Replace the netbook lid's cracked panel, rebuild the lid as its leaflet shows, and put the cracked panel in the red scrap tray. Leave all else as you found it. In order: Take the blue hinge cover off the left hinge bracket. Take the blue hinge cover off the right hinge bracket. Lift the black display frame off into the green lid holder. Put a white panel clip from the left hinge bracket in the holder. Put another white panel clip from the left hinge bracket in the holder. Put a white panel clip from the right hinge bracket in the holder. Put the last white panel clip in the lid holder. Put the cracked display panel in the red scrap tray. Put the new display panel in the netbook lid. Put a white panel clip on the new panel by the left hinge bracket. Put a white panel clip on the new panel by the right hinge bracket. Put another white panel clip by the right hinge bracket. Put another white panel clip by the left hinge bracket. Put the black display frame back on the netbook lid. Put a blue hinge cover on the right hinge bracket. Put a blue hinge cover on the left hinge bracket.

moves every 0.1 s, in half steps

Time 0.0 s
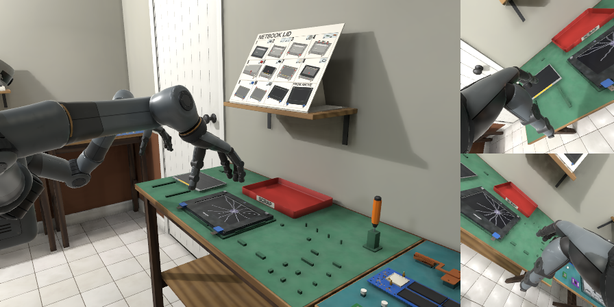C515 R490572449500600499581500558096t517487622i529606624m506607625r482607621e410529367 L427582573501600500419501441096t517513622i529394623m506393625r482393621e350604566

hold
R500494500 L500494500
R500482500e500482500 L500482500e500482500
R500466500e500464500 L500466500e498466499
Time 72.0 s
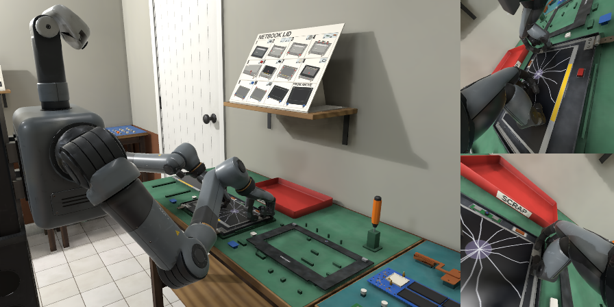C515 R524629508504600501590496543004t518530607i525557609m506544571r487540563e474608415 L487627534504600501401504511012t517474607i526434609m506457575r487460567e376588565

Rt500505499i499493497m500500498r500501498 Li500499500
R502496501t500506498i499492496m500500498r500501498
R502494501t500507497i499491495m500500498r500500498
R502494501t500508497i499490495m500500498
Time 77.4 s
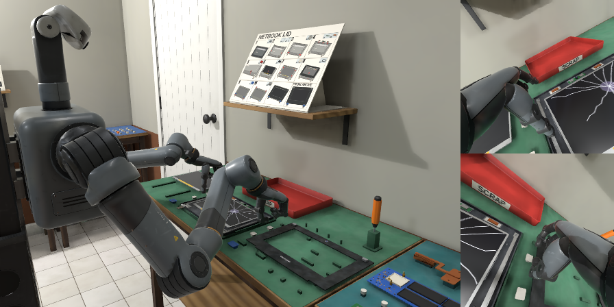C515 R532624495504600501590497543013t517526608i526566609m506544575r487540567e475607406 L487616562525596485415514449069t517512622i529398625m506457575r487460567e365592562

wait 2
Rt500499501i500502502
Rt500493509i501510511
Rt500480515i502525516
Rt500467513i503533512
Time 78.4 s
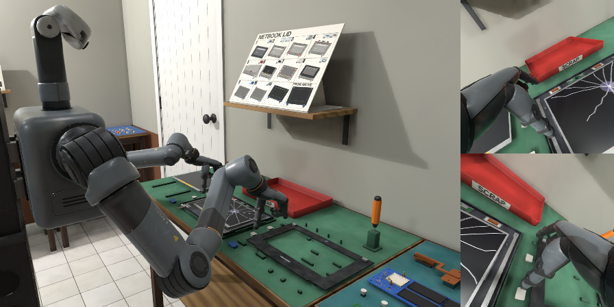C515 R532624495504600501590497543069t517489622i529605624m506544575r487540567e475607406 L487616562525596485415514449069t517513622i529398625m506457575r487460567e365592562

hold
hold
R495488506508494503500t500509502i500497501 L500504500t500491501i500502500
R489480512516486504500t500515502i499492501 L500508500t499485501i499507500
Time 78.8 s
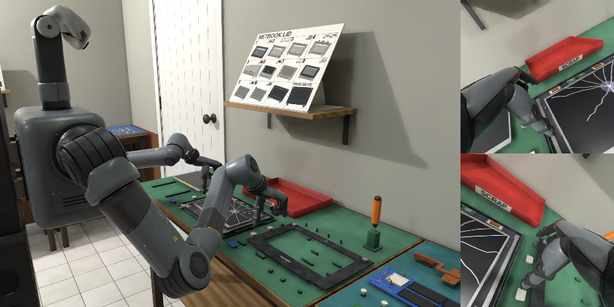C515 R531622497502600505589496545066t517491623i529604624m506544575r487540567e475607406 L487616562525596485415514449063t517508623i528400626m506457575r487460567e364592562

R483482520521482505500t500517501i499489501 Lt499483501i499510500
R477486528522480504500t500512500i499488500 Lt499486500i499508499
R474490533522480504500t500510500i499489500 L500500500t500486500i499508499
R477494532522482504500t500512500i499488500 Lt500486500i499511499
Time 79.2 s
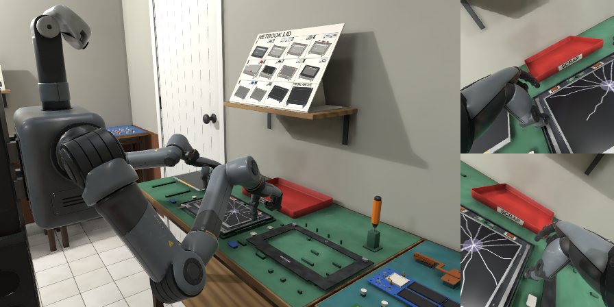C515 R526620503497598521581490557042t517508624i527589625m506544575r487540567e472608403 L487617562525596485415514449039t516490623i527412625m506457575r487460567e364592561

R479494529518486503500t500516500i499488500 Lt501486500i499512500
R482496524512490504500t500513500i499488500e498500499 Lt500489500i499512500
R489498515t500509500i499488500 Lt500492500i499512500
Rt500506500i499488500 Lt500494500i499512500
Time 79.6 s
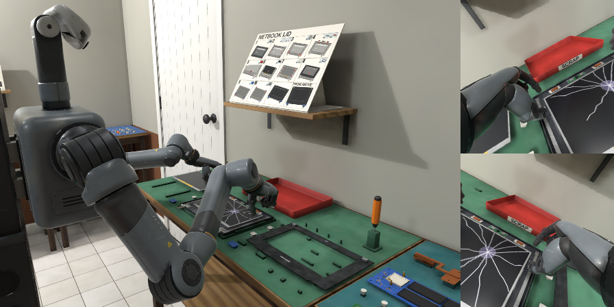C515 R523619508494596528578487561020t517523624i526574625m506544575r487540567e471609403 L487617562525596485415514449018t517477623i526427625m506457575r487460567e364592561

Rt500507500i499488500 Lt500493500i499512500
Rt500499500i500497500 Lt500502500i500501500
Rt500505499i499493499m500500499r500500499 Lt501494498i500507498m500500499r500500499
Rt500501500i500497500m500499500r500499500 Lt500498500i500504500m500499500r500500501
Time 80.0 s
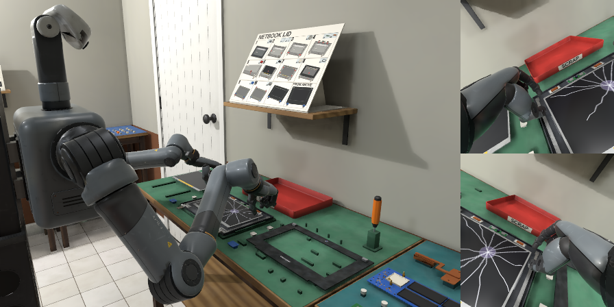C515 R523619508494596528578487561011t517527623i525565625m506544575r487540566e471609403 L487617562525596485415514449010t517473623i525435624m506456575r487460566e364592561

Rt500504500i500495500m500499500r500499500 Li500503500r500500501
Rt500503500i500498500m500500501r500500501 Li500501501m500500501r500500501
Rt500505499i499494498m500500499r500501500 Lt500499500i500502500r500500499
Rt501512497i499487496m500500497r500500498 Lt501492498i499509497m500501498r500500497
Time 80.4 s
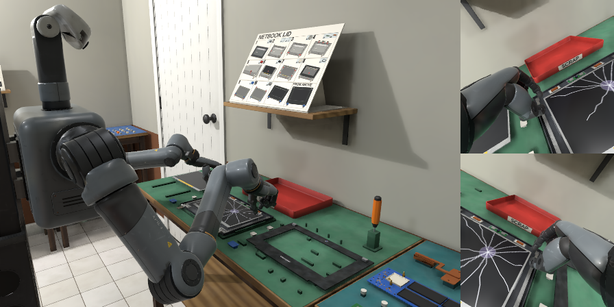C515 R523619508494596528578487561004t517531623i525559624m506544575r487540567e471609403 L487617562525596485415514449007t517471623i525438625m506456575r487460567e364592561

R500506500t500501500i500499500m500501500r500500499 L500506500t500498500i500502500m500500499r500500499
R499516502t501505499i500497499m500500499r500500498 L501518498t500492498i499506498m500500498r500500499
R499522502t500495502i501508503m500500502r500500501 L501524498t499502501i500495502m500500501r500500501
R499522502t500496501 L501522498r500500501
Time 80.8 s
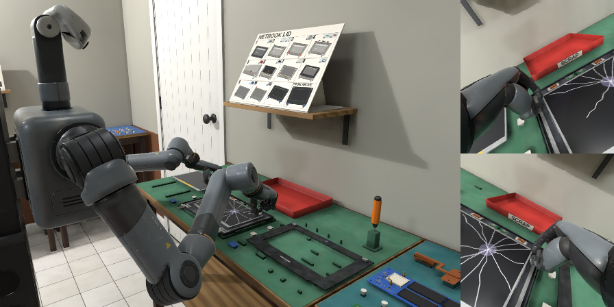C515 R523622508494596528578488561000t518534623i525558624m506544574r487540566e470609403 L487621562525596485415514449000t517466623i525442624m506456574r487460566e364593560

R499518502t499496501 L502516497
R500512500i500502500 L501510498
R500508500 L500508500
R499506502 L500506497
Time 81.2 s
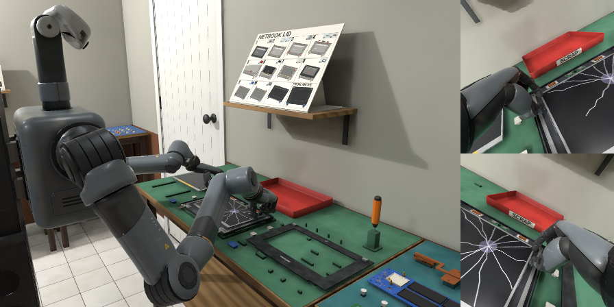C515 R523625508494596528578487561005t517531623i525561625m506544575r487540567e469610403 L488623562525596485415514449004t517468623i525438625m506456575r487460566e364594559

R498504503 L501504496
R496502505 L504502495
R494502508 L506502492
R493502510t501499500 L507502490t501501501
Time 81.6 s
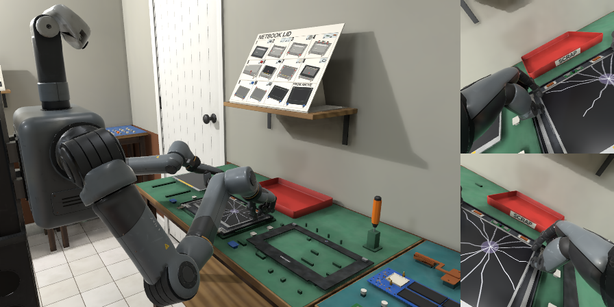C515 R522625509494596527578487561004t514532623i525562625m506544575r487540567e469610404 L488623561525596485415514449004t514468623i525438625m506456575r487460566e365595559

R493502510 L507502490
R492502511t504499501 L507504490t504501501
Rt505499501 L507502490
R494498508t507499501 L506500492t507501500
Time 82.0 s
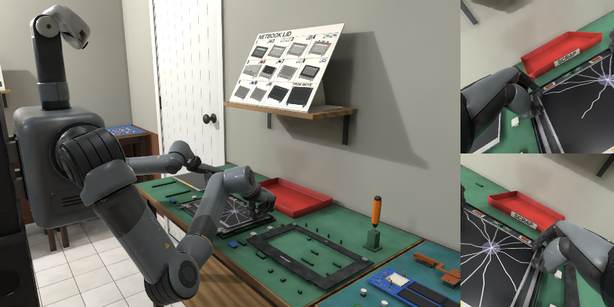C515 R522625510494596527578487561005t512531623i525562625m506544575r487540567e469610404 L489623560525596486415514449006t512469624i525438625m506456575r487460566e366595559

R494494508t508499501 L506494492t508501500
R494486508t509500501 L503486492t509500500
R493476507t510501501 L503476492t510499500
R494470505t512502500 L501470491t511498500
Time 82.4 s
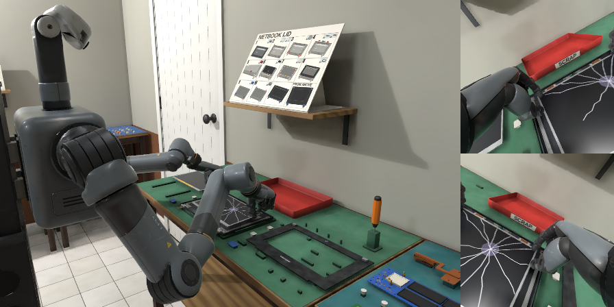C515 R522622510494596527578488561008t512528624i525562625m506544575r487540567e470610405 L489620560525596486415514449008t512472623i525438625m506456575r487460566e366594560

R494470505t512503500 L503470490t512497500
R493474507t513504499 L504476491t512496500
R493482510t513504499 L506484492t513495500
R493490510t513505499 Lt513494500
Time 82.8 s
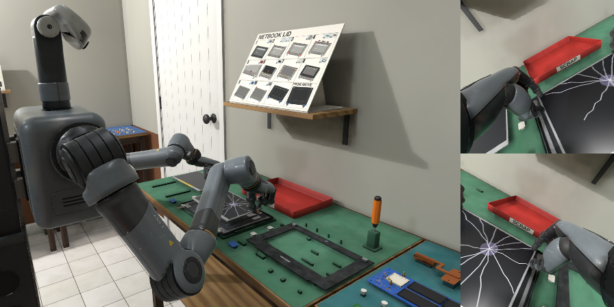C515 R522618510495596527578488561008t514528624i525562625m506544575r487540567e472609406 L489616560524596486415514450008t513472624i525438625m506456575r487460566e367593561

Rt513505499 L505494489t514493500
Rt514506499 Lt514493499
Rt514507499 Lt514494499
Lt514494499
R496486512t515507499 L511486488t515494499
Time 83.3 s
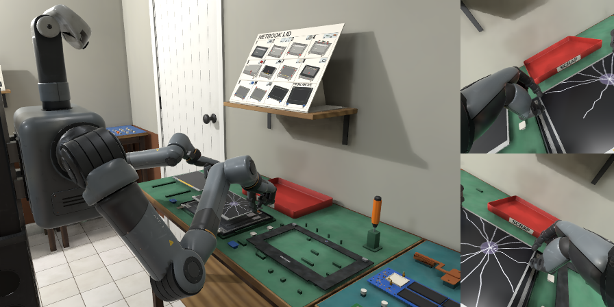C515 R522618510495596526578488561007t515529624i525562625m506544575r487540567e472609405 L488616561524596486415514450006t514470624i525438625m506456575r487460566e367593561

R503470517t515507499 L520468492
R522468528 L541466505496500499500
R548480542502500504500t515507499 L567478516t515494498e566486511
R567490551 L584490524496500499500e579484507
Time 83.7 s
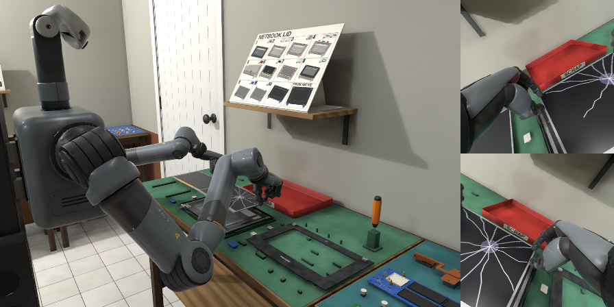C515 R530613513494597526578488562005t515531624i525562625m506544575r487540567e478605411 L495611564523596486415513450005t515469624i525438625m506456575r487460566e375590563

R570496553504502505500 L589494527
R570496553 L589496524496500499500
R569494552 L587496523
R567496553503500502500 L589494524497500498500
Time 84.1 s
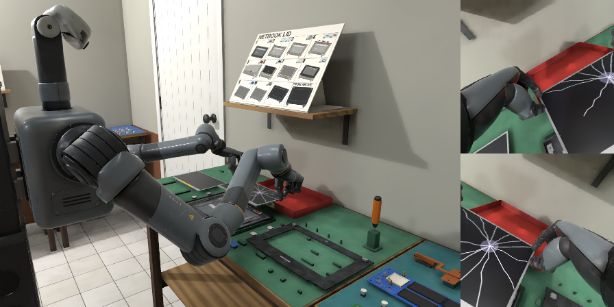C515 R548613521492596525578490561004t516532624i525562625m506544575r487540567e486597422 L513611574521596485414511450005t516469623i525438625m506456575r487460566e392586563

R569498555 L590496525
R569496555505502504500t513504498 L591496524497500498500
R569496555 L590496523
R563496553 L583494518498498499500t513495499
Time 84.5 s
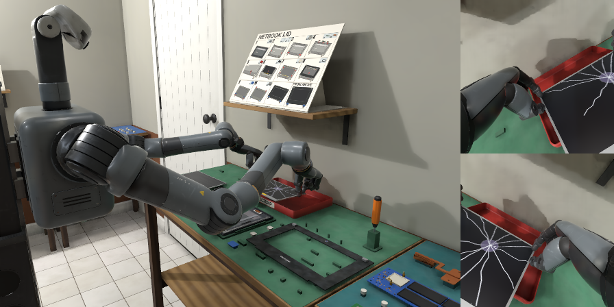C515 R565613530490596525579492561004t517532623i525562625m506544575r487540567e493584436 L531611583520596483414510450005t517468623i525438625m506456575r487460566e412577559

R553498550t513503499 L576498515t513496499e588444457
R543500546e507412576 L569502510498500496500e583438454
R528508537e498420568 L550508502e567452452
R505520533503500502500e484426570 L535514493e553464447
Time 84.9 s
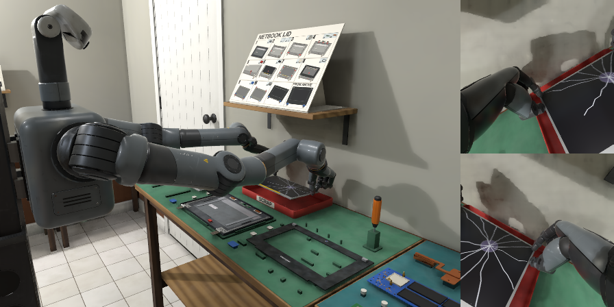C515 R577615536490596525578492562005t517531623i525562625m506544575r487540567e494567451 L542612589520597483414509451005t517469623i525438625m506456575r487460566e428565549

R499514522503502500500e483440554 L523512489e540478455
R501492516e491470526 L518502481498498496500e524492473
L514498481e509498487
Rt513505499
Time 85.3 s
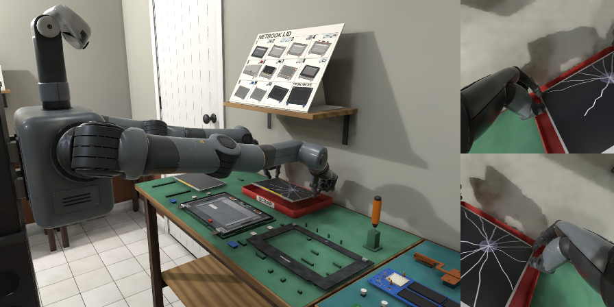C515 R579617536491596525579492561006t517530623i525562625m506544575r487540567e493559457 L544615589520597484414510450005t517469623i525438625m506456575r487460566e433562544

R489496519
hold
Rt512505500 Lt512496499
hold
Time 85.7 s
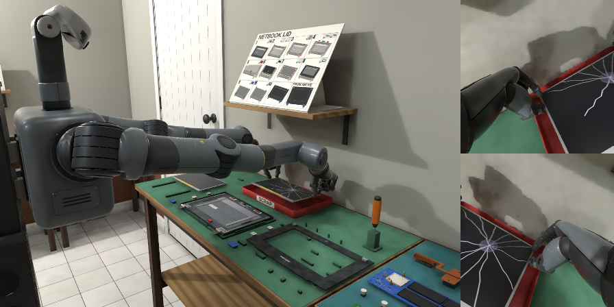C515 R579618536491596525579492561005t518531624i525562625m506544575r487540567e493560457 L544615589520597484414510450005t517469623i525438625m506456575r487460566e433562544

R484502518e502512497 L509502477
R481512516504498501500t511504499e506534477 L508512476498500496500i500501499e490532500
R482516514506498499500e505544472 L505520479497498493500e488540496
R484520516507500497500e498538482 L506524477499498492500e485540497
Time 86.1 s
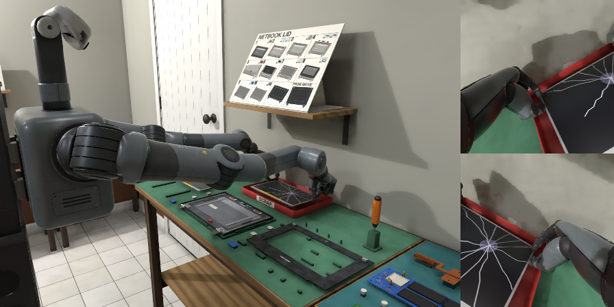C515 R578621536492596525578490562005t517531624i525562625m506544575r487540567e494565453 L543619589522596485414511450005t517469623i525439624m506456575r487460566e431567545

R484522516507500497500e493526493 L506524477
R486520517507500497500 L507520480499498494500t507497500i500499500
R487512518t511505498 L508514481t502494499i500503499m500500499r500500499
R488508516 L510510483498500496500t501491498i499506498m500500497r500500497
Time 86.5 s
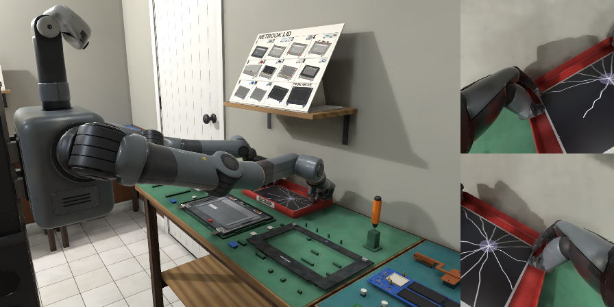C515 R577626536494596527578487562005t518531624i525562625m506544575r487540567e493569451 L543623588524596486415514449004t513469623i525440624m506456574r487460566e429572545

R493502513 L509504487t503488497i499509498
R496500509t509504499 L505500494t505502501i500497502m500500501r500500501
R496500505t508503499 L502498497
R500500500t506503499 L500498500t506507502
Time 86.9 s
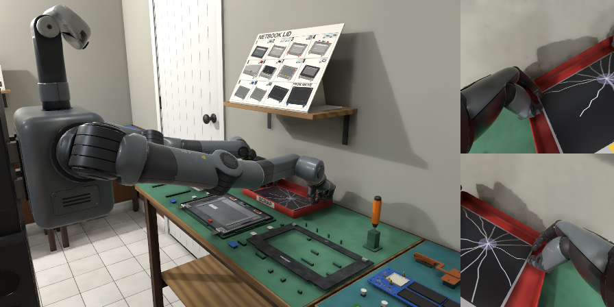C515 R578626536494596527578487562004t522533623i525562625m506544575r487540567e493569452 L542624589525596486415514449003t512468623i525440625m506457574r487460566e429572545

R501498498t505502499 L497500500t507505501
R501498498t504501500 L496500502t508504501i500499500
R501498498t503500500 L498500503t507503501
Rt502500500 Lt506501501
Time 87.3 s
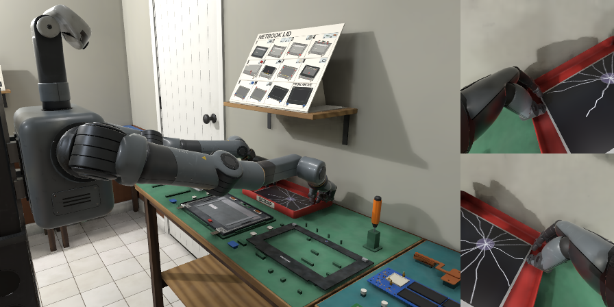C515 R578626535494596528578487562004t524533623i525562625m506544575r487540567e493569451 L542624590525596486415514449008t518471624i525438625m506456575r487460566e428572546

R499494502t501500500 L500498497t504500500
R499490502t499499500 L501494496
R499482502t499499500 L502484497t502499500
R499468502t498499500 L501468498t501498500
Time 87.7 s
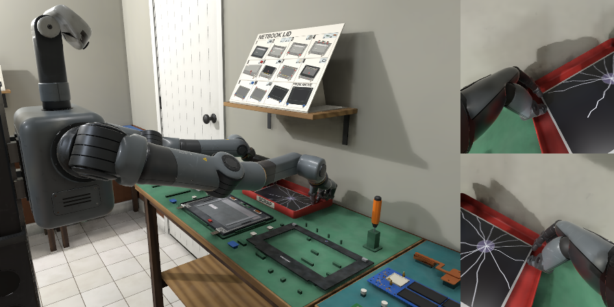C515 R578624535494596528578487562005t522531623i525562625m506544575r487540567e494569450 L542621589525596485415514449008t520472624i525438625m506456575r487460566e428572546

R497458500t497500500 L500458497
R497454500t495500500 L498454499t498498500
R500462500 L499462502t497499500
R500480500 L500480500
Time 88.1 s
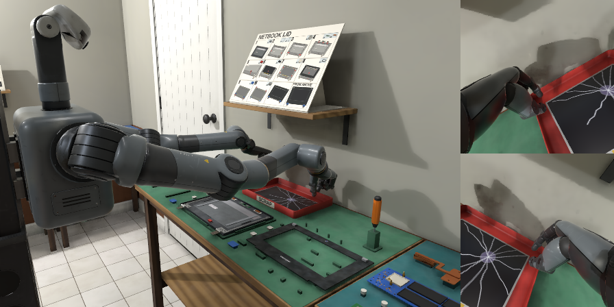C515 R578615535494596528578487561005t518531623i525562625m506544575r487540567e496570446 L542613589525596485415514449006t518469624i525438625m506456575r487460566e426572549

L500496500
hold
hold
R481500513 L483500510
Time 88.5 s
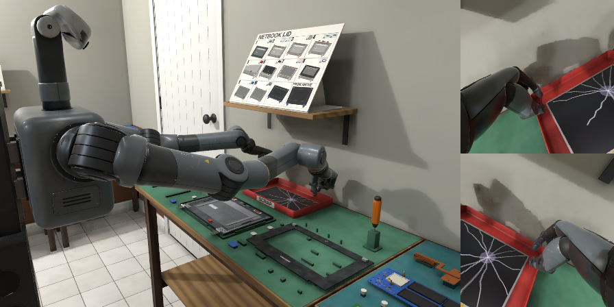C515 R578615535494596528578487561005t517531623i525562625m506544575r487540567e496570445 L541613589525596485415514449005t518469624i525438625m506456575r487460566e426572549

R459500527 L465500522
R436500540500498500500 L442500537498498499500
R421498554 L427500546
R412500560 L418502552
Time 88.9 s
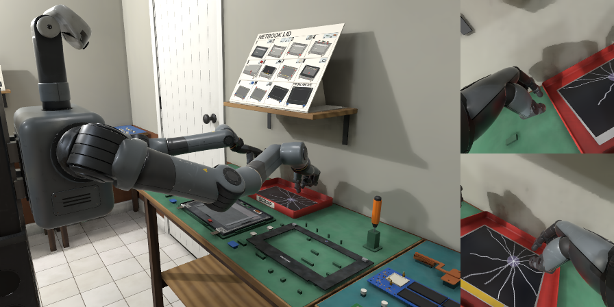C515 R563615545494596528577487562005t517531623i525562625m506544575r487540567e494576444 L528613598526595485416515448005t518469624i525438625m506456575r487460566e414578557

R410500561500498500500 L417500554
R409500558 L415500553
R409500558 L417500551499498502500e429506530
R411500559 L417500551
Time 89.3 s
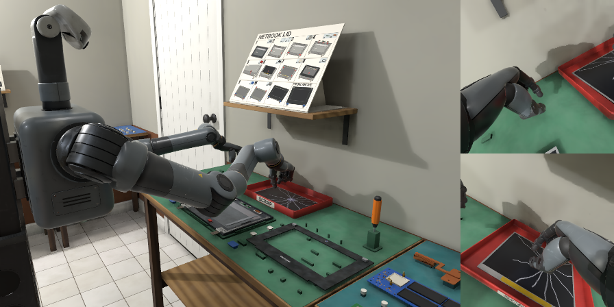C515 R543615559494596528577487562005t517531623i525562625m506544575r487540567e489581448 L509613610526596486416515447005t518469624i525438625m506456575r487460566e398582564

R411498559500498500500 L418500552
R411500559 L417502554498500499500
R411500559499498502500 L414500554498498499500
R410500561 L414500554
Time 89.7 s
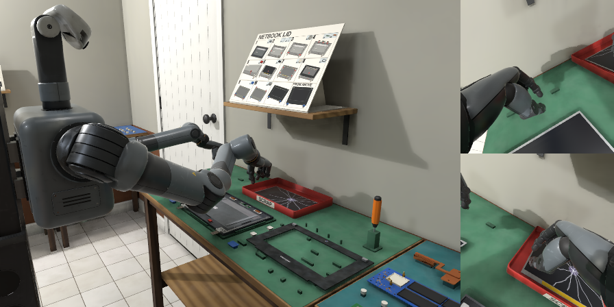C515 R523615572493596528576487563005t517531623i525562625m506544575r487540567e482582456 L491613621527595485417515447005t518469624i525438625m506456575r487460566e383582568

R408500559500498500500 L414500554
R409500558e467486543 L417500554
R411498559e477472542 L417500554499498502500
R413502556500498500500e482462542 L415500553
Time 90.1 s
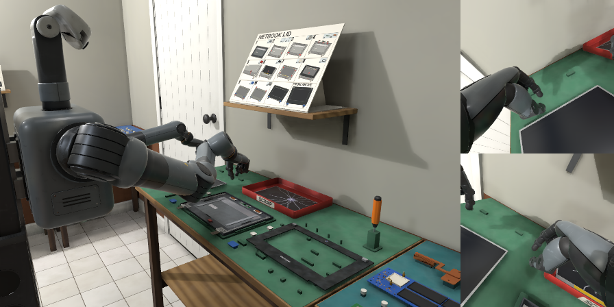C515 R503615585493596527576487564005t517531623i525562625m506544575r487540567e475579465 L472613633526595485417515446005t518469624i525438625m506456575r487460566e372580570

R421506552e479458539 L415502553
R444514536e481468530 L419502550
R470522518500500500500e487484518 L430506543
R491518506 L455518529500498500500
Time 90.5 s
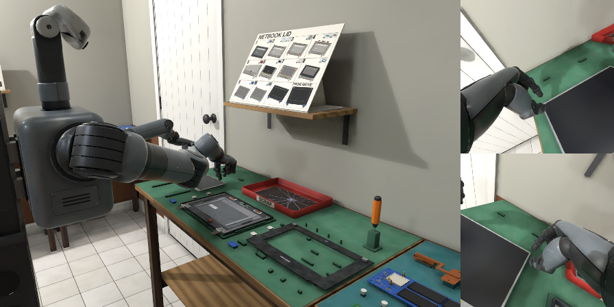C515 R493619592493596527575487564005t517531623i525562625m506544575r487540567e471572472 L455614644527595485417515446005t517469624i525438625m506456575r487460566e365578570

L478526514
L494518505
hold
L500500500
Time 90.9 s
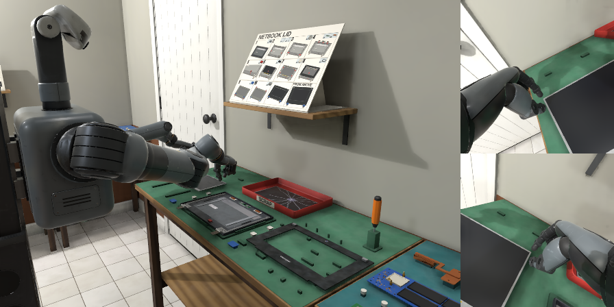C515 R493619592493596527575487564005t517531623i525562625m506544575r487540567e470572472 L454618645527595485418515445005t518469624i525438625m506456575r487460566e365578570

L498500499
R500500500 L498500499
R499510502 L498508499
R499520502e496498502 L500518497
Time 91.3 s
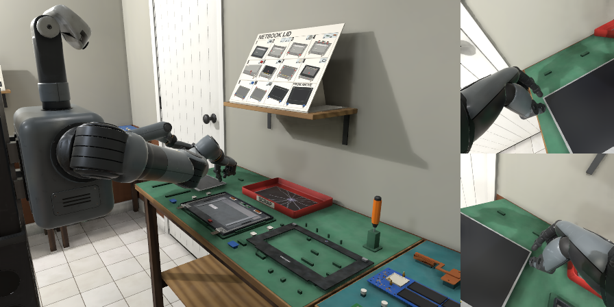C515 R493621592493596527575487565005t517531623i525562625m506544575r487540567e470572472 L454619645526595486418515445005t518469624i525438625m506456575r487460566e364579570

R499522502501500498500e499498502 L502520497
R499518502e499498502 L501518498
R497514500e499498502 L501512498
R500508500e499496502 L500508497
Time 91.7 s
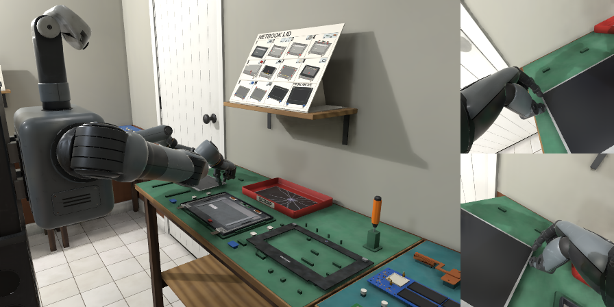C515 R493624593494596528575486564005t517531623i525562625m506544575r487540567e469572473 L454623644526595485418514445005t518469624i525438625m506456575r487460566e365580569

R500506500e500494503 L501506498
R497504500e500494503 L501504498
R498504503e496494505 L504502495
R495502506e491492509 L505502494
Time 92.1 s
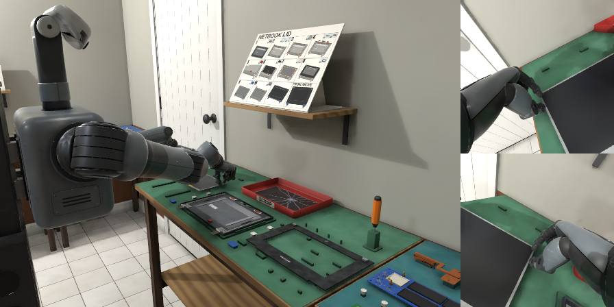C515 R493625593494596528575486564005t517531623i525562625m506544575r487540567e469570474 L454623644526595486418515445005t517469624i525438625m506456575r487460566e365580569

R491500509e490490510 L506500492
R491500509e490490510 L508500489
R491498509e490492507 L508502489t502500500
R490498507t504501501e490492507 L507502490t504499499
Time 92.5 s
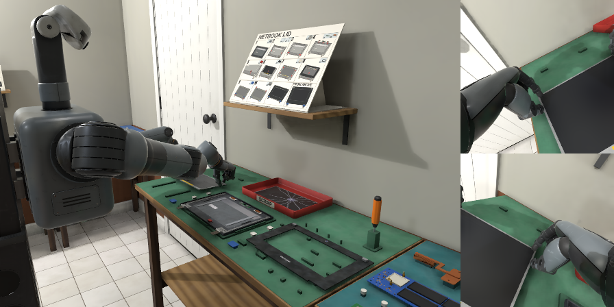C515 R492625594494596528575486564007t512530623i525562625m506544575r487540567e468568475 L455623643526596486418515445006t512470624i525438625m506456575r487460566e364581569

R490496507t506501501e495490504 L507500490t506499499
R491492506503500502500t507502501e504492501 L506496492
R492488504505500504500t509502500e514492495 L505488494496500495500t508498500
R490482503506500505500t510503500e519488494 L504482495495500494500t509497500
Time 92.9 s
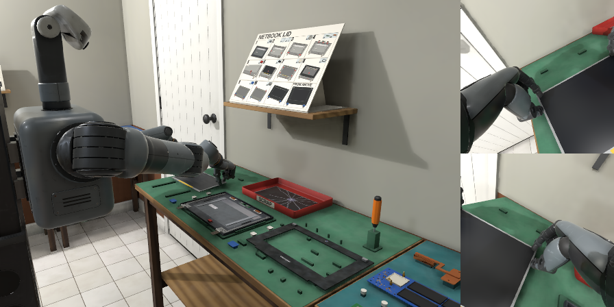C515 R492624595494595529576486564007t512529624i525562625m506544575r487540567e469567475 L455622642528595485418515445008t512471623i525438625m506456575r487460566e364581569

R490476503507500507500t511504499e523482492 L504478495494500495500t510496500
R490470503505498506500e523476492 L506472495494500495500t511495500
R490474503506498505500t511504499e521478495 L506474495494500495500t512495500
R488480503t511503500e512484497 L507480493t513494500
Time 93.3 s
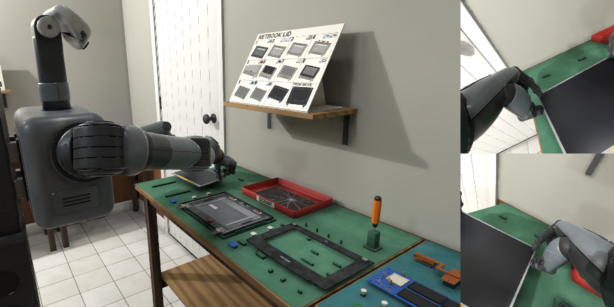C515 R493619594491594533576485564006t514531623i525562625m506544575r487540567e475562473 L455617643530594482418516445007t513471623i525438625m506456575r487460566e364579570

R486488505t512503500e503492500 L507488493t513494500
R486494505502500504500t512503500 L509494491497500498500t514494500
Rt513504500
R487496508 Lt514495499
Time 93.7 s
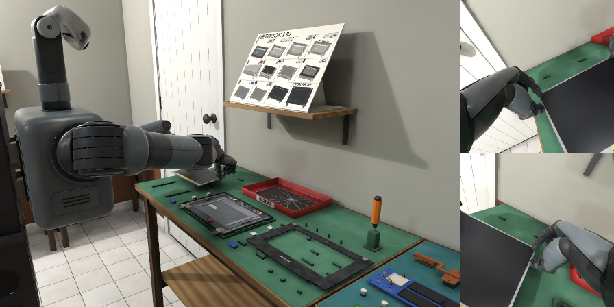C515 R493618594491594532576486564006t514530624i525562625m506544575r487540567e477561472 L455616643530594482418516445006t515470624i525438625m506456575r487460566e364579570

Rt514504499 Lt514495499
Rt514504499 Li500500499
hold
Rt514504499 Lt514494498
Rt515504499 L511500488
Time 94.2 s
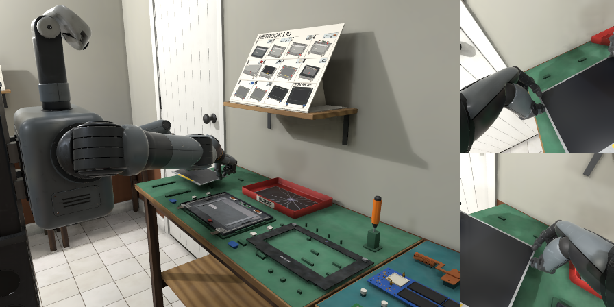C515 R493618594491594532576486564006t515531623i525562625m506544575r487540567e476561473 L454616643530594482418516445005t516469624i525438624m506456575r487460566e364579570

Li500500501
Lt511496499i500498501
Lt504495499i500502499
Lt502491498i499508497m500500497r500500497
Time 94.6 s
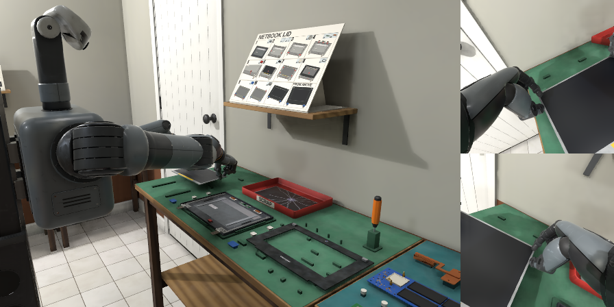C515 R493618594491594532576486564005t517531623i525562625m506544575r487540567e477561473 L454616643530594482418516445004t513468623i525439624m506456575r487460566e364579570

Lt502501500i500501500m500500501r500500501
Lm500500501r500500501
Lt510503502
Rt510504500 Lt512499502i500498501
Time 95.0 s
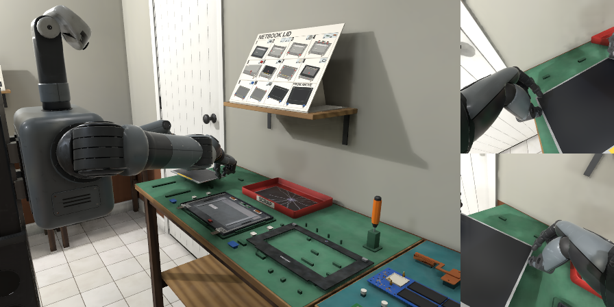C515 R493618594490594533576486564005t520532623i525562625m506544575r487540567e476561473 L455616643530594482418516445009t508473623i525439625m506456575r487460567e364579570

Rt509504500 Lt514497501
Rt508503500 Lt516494500
Lt517493500
Rt507502499 Lt515491499
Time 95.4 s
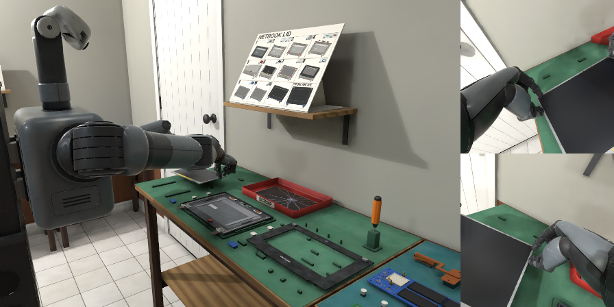C515 R493618594491594533576486563003t518533624i525562625m506544575r487540567e476561473 L454616643530594482418516446010t511474624i525438625m506456575r487460567e364579570

L510498490t516491499
Rt508501500 Lt516490499
Lt517491498
Rt509501500 Lt516491498
